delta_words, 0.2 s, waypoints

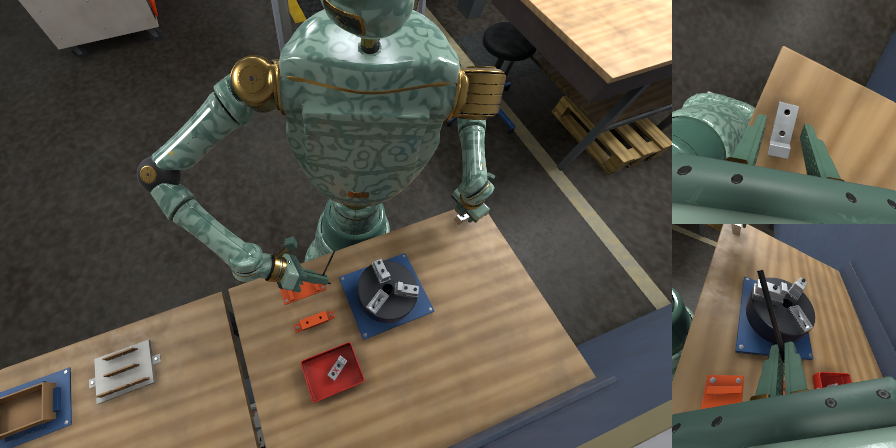R -43 873 274, 84 54 -3, 35 -60 -72, 4. L 425 995 537, 22 96 14, 54 0 -84, 42. Base. Camera 1029, -1 89 45, 100 1 0

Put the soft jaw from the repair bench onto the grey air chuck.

R right 0 close 4 L right 1 down 11 tipaway 0 B500500500
